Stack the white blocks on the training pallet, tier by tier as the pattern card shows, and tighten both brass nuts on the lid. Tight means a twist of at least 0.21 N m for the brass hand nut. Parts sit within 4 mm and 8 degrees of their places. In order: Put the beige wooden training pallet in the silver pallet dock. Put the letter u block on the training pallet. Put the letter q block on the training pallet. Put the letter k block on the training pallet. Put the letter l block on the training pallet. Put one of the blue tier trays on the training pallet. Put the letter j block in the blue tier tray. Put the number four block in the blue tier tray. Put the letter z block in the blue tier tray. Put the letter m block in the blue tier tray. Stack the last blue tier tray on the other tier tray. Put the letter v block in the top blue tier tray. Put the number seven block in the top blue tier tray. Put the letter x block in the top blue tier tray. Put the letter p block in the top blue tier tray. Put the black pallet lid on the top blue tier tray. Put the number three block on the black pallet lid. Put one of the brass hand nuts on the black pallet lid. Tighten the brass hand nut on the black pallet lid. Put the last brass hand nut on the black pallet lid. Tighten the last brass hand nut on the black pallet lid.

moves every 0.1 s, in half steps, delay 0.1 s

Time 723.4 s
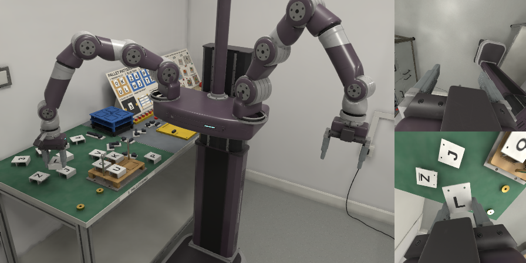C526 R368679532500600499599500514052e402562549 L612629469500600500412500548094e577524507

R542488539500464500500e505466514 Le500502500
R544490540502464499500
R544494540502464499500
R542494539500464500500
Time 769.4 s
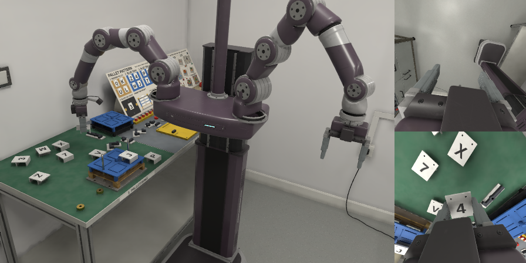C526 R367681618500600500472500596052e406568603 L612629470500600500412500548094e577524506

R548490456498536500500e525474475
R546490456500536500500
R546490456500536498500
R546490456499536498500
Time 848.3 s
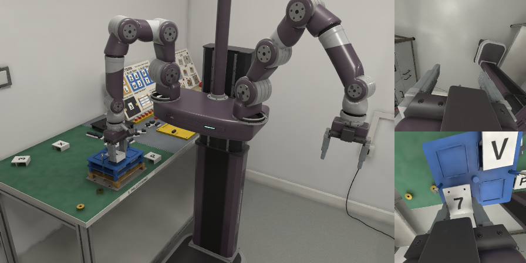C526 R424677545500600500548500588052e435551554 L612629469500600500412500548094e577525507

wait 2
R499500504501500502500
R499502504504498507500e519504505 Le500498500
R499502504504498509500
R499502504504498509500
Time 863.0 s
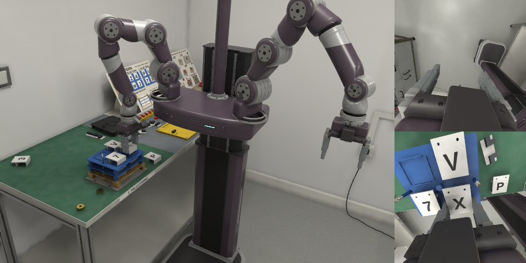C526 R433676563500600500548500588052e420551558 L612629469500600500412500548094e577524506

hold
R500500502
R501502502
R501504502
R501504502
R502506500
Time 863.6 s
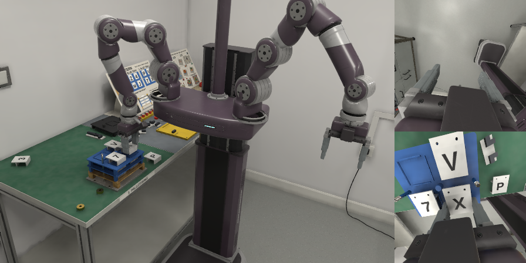C526 R433677564500600500548500588052e420551558 L612629469500600500412500548094e577524506

R502508500
R500508502
R500508502
hold
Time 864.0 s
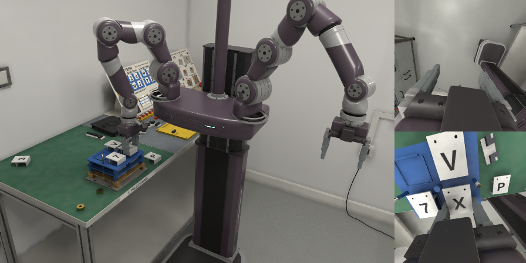C526 R433679564500600500548500588052e419554557 L612629469500600500412500548094e577524506

R500502500
R498502500
R498504501
R500504502
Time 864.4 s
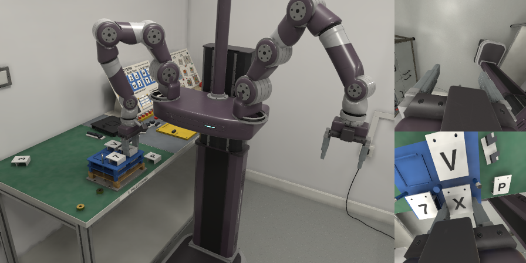C526 R433680563500600500548500588052e418555557 L612629469500600500412500548094e577524506

hold
R500502500
R500500502
hold
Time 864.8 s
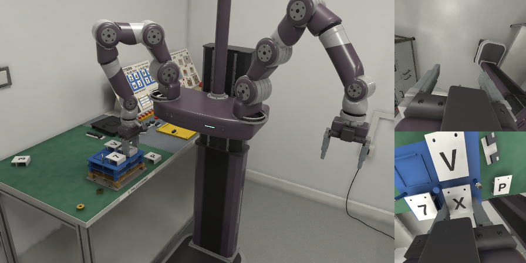C526 R433680563500600500548500588052e418555557 L612629469500600500412500548094e577524506

hold
hold
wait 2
R500500500500502500515
R500500500500502500510
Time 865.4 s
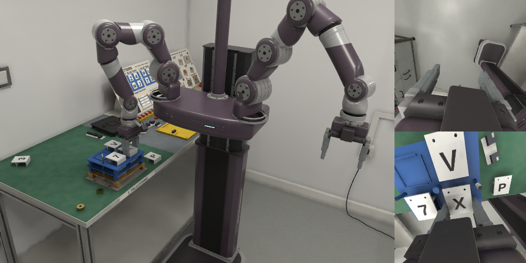C526 R433680564500600500549500587067e418555557 L612629469500600500412500548094e577524506

hold
hold
R500496502
R500492502
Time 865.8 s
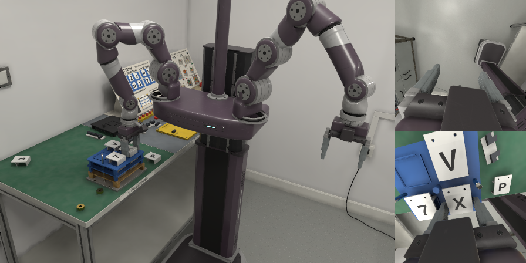C526 R433680563500600500549500587062e418555556 L612629469500600500412500548094e577524506

R500486502
R500478500
R500468500
R500460502
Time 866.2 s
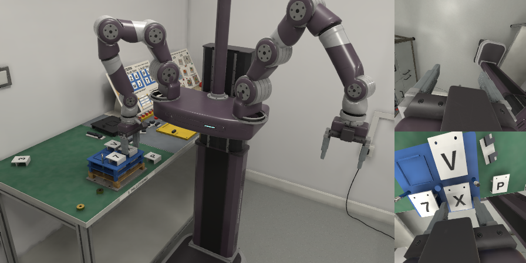C526 R433675563500600500549500587062e421550558 L612629469500600500412500548094e577524506

R498456501
R500460502
R500470502
R500480502
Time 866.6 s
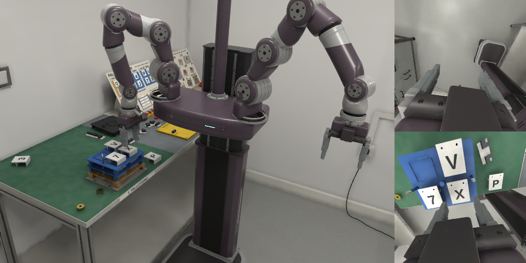C526 R433667564500600500549500587062e427540561 L612629469500600500412500548094e577524506

R498488500
hold
hold
hold
B494500500
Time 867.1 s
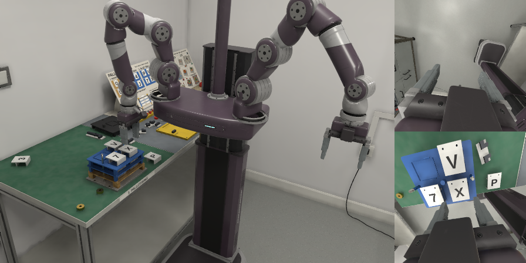C526 R433666563500600500549500587062e428539561 L612629469500600500412500548094e577524506

B481500500
B466500500
B454500500
B446500500
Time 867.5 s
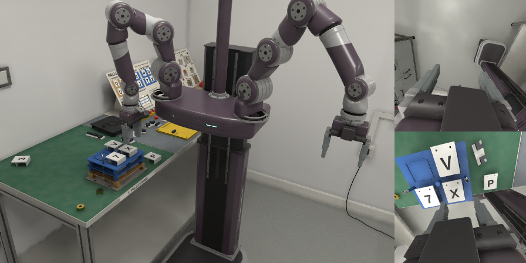C526 R436666569500600501549499587062e432539568 L615629474500600501412500548094e581524513

B442500500
B444500500
B451500500
B461500500
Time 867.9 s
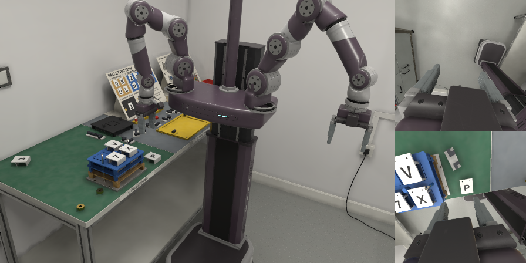C526 R450666594500600500549500587062e446539593 L629629500500600500412500548094e595524538

B475500500
B490500500
hold
hold
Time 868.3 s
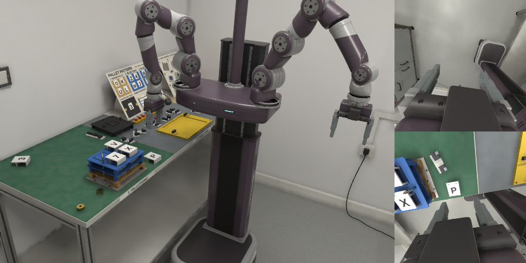C526 R454665602500600500549501587062e449539599 L633628508500600500412500548094e598524544

hold
hold
hold
hold
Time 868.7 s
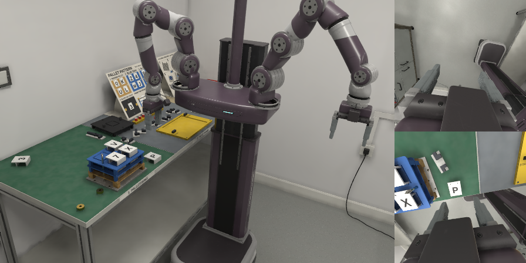C526 R453666601500600500549500587062e449539599 L632629506500600500412500548094e598524544

hold
hold
R499510496500500500506
R502522490
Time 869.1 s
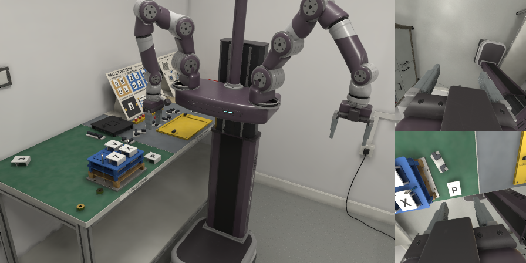C526 R454666601500600500549500587062e449539599 L632629507500600500412500548094e598524544

R507540481500502500500
R507558473500504500500
R507578471500504500500
R507588473498504500500
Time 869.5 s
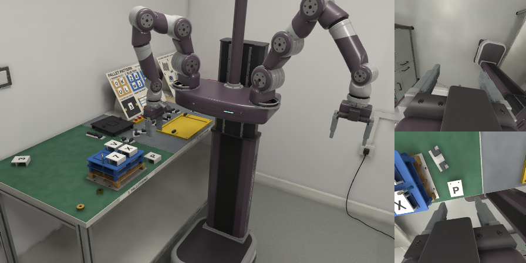C526 R455674597500600501550500587068e445548591 L632629507500600500412500548094e598524544

R505582481
R503570488
R501556494
R500546498
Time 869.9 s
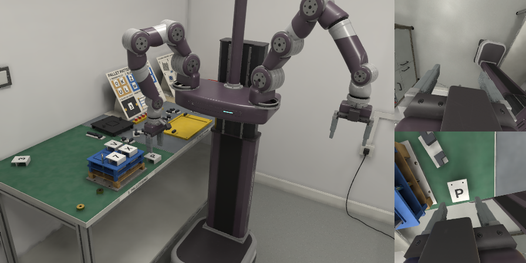C526 R456692592500600500552500586068e440568580 L632629507500600500412500548094e598524544

R500538500
R500532500
R500526500
R500522502
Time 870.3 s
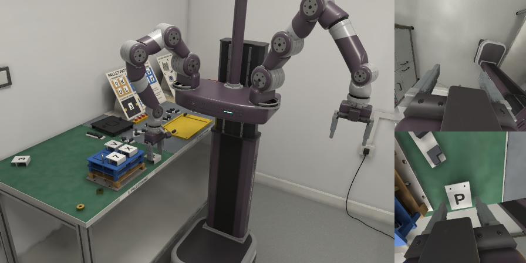C526 R456701592500600500552500586068e438577578 L632629507500600500412500548094e598524544

R500516502
R500510502
hold
hold
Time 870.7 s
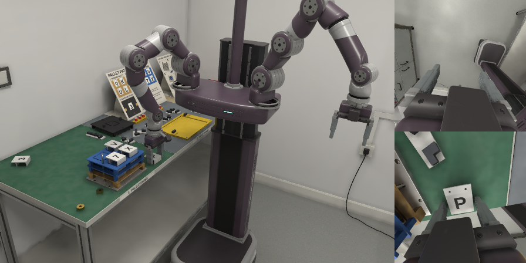C526 R456705592500600500552500586068e438582578 L632629507500600500412500548094e598524544

R500498502500500500460
R500500502500500500460
R500500502500500500460
R500500502500500500490
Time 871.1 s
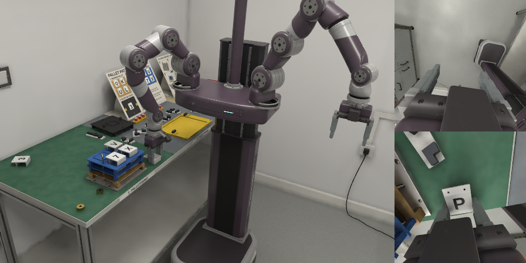C526 R456705592500600500552500586052e438582578 L632629507500600500412500548094e598524544

R500500500500500500490
R500500500500500500490
hold
R500500502
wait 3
R500498502
R500496502
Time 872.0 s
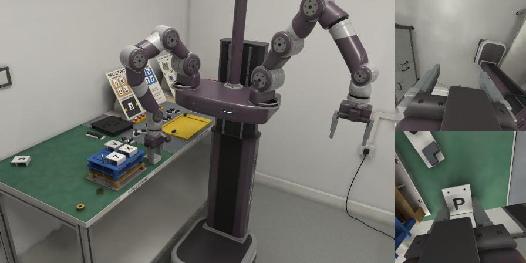C526 R456705592500600500552500586052e438582578 L632629507500600500412500548094e598524544

R500492502
R500488500
R500482500
R500476502
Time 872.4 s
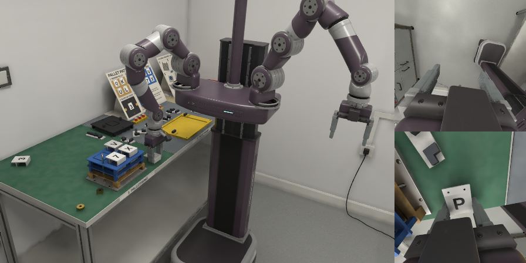C526 R456703592500600500552500586052e438580578 L632629507500600500412500548094e598524544

R500466502
R500456502
R500442502
R500430502
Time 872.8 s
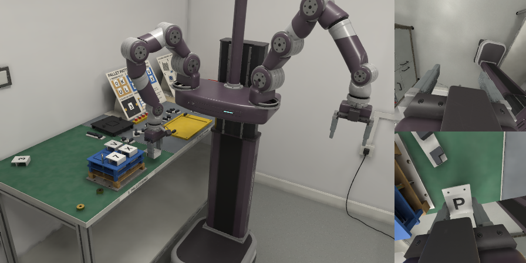C526 R456695592500600500552500586052e440569580 L632629507500600500412500548094e598524544

R500424502
R498422500
R493422496
R483426487
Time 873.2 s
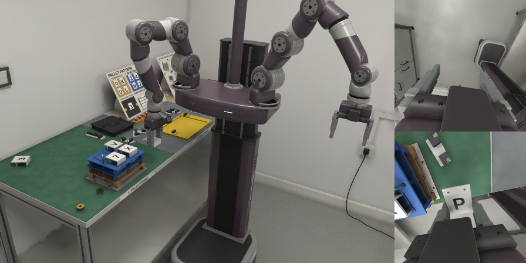C526 R456680592500600500552501586052e445555583 L632629507500600500412500548094e598524544

R467438475
R451452465500498498500
R441470456
R434482452500498500500
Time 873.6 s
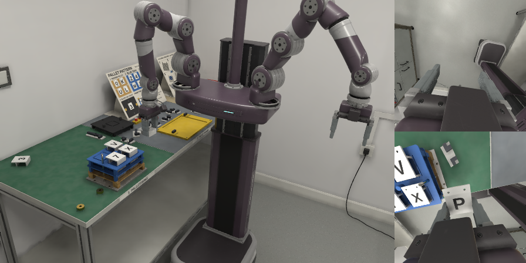C526 R449667587500600500551500586052e452540589 L632629507500600500412500548094e598524544

R432490450
R432492452
R434494452500498502500
R434494452
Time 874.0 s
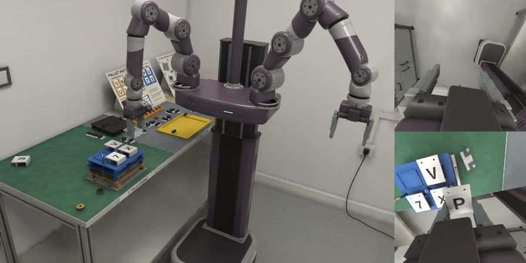C526 R435664576501600500550500586052e449539587 L632629507500600500412500548094e598524544

R435496455
R435500455
R435502455
R435504455
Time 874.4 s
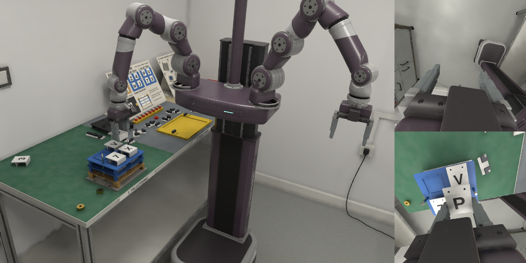C526 R421664566500600501550500587052e444543584 L632629507500600500412500548094e598524544

R442508459
R453514467
R469524478
R481530487
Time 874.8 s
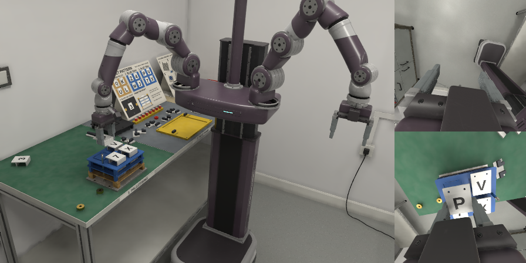C526 R408666556500600501550500587052e437551579 L632629507500600500412500548094e598524544

R493532496
R498528501
R500524502
R501520502
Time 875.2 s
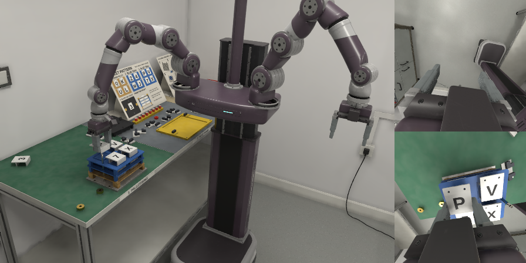C526 R406673555500600500550500587052e435557577 L632629507500600500412500548094e598524544

R501516502
R500510502
R501506502
R501504502
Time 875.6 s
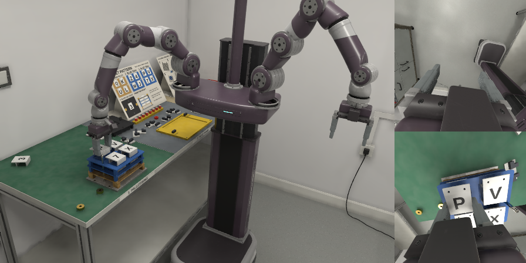C526 R406676555499600500550500587052e434559576 L632629507500600500412500548094e598524544

hold
hold
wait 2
R501498504
hold
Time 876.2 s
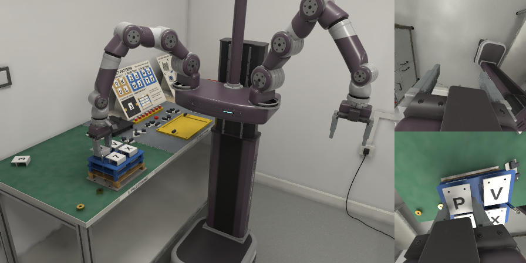C526 R406677555499600500550500587052e434559576 L632629507500600500412500548094e598524544

hold
R501498502
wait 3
R500500502500498500500
hold
R501502502500498500500
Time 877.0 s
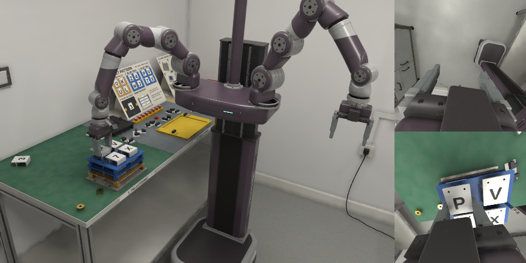C526 R406677555500600500549500587052e434559576 L632629507500600500412500548094e598524544

R501502502
R501504502498498500500
R500504502
R500506502500500500500
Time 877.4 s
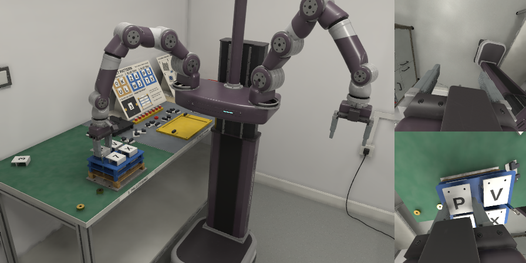C526 R406678555500600500548500588052e434560576 L632629507500600500412500548094e598524544

R500504502
R500502502
R501502502
R501502502
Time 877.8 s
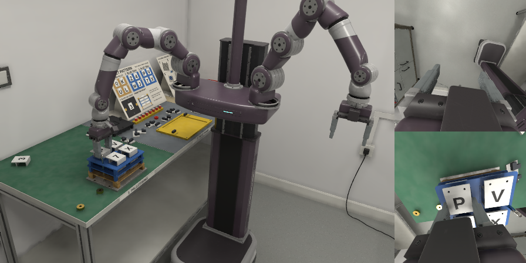C526 R406679555500600500548500588052e433561576 L632629507500600500412500548094e598524544

R501502502
R499502504
R499502504
R500502502
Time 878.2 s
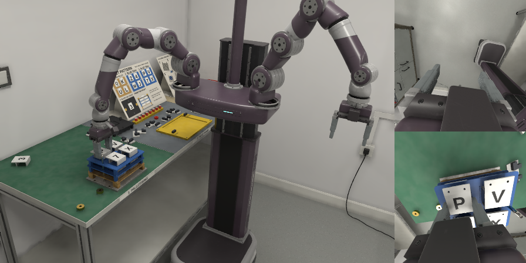C526 R406680556500600500548500588052e433561576 L632629507500600500412500548094e598524544

hold
hold
R500502502
R500504502
R500498502
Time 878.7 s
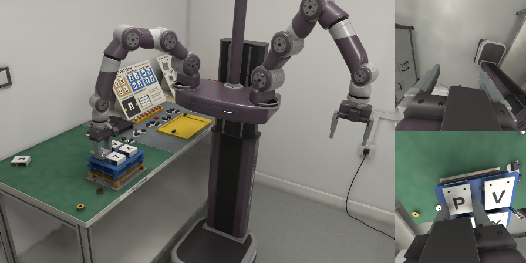C526 R406680556499600500548500588052e433562576 L632629507500600500412500548094e598524544

hold
hold
hold
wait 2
R501500502500500500514
